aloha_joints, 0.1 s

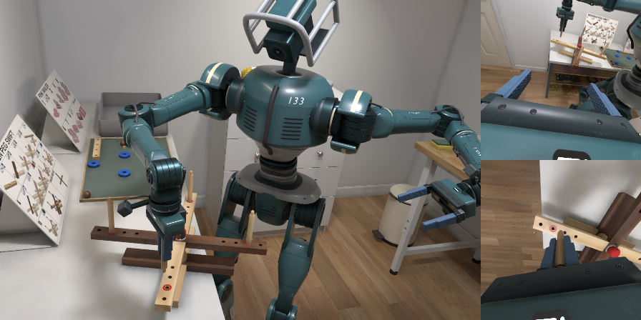R joints 82 18 -84 71 -98 91 86, 544 -77 191, 0 0 -100, -54 -84 0, 14. L joints 89 136 -100 113 -24 77 -96, 209 426 302, 49 -79 -38, -85 -53 0, 110. Torso joints 459. Base. Camera 1141 329 796, -83 -34 -44, -42 90 10
[1.550, 2.369, -1.744, 1.977, -0.420, 1.350, -1.677, 1.00, 1.440, 0.312, -1.469, 1.247, -1.704, 1.589, 1.497, 0.13, 0.459, 0.000, 0.000, 0.000]

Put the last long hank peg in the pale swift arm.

[1.550, 2.370, -1.744, 1.978, -0.419, 1.349, -1.676, 1.00, 1.423, 0.238, -1.481, 1.139, -1.725, 1.552, 1.464, 0.00, 0.459, 0.000, 0.000, 0.000]
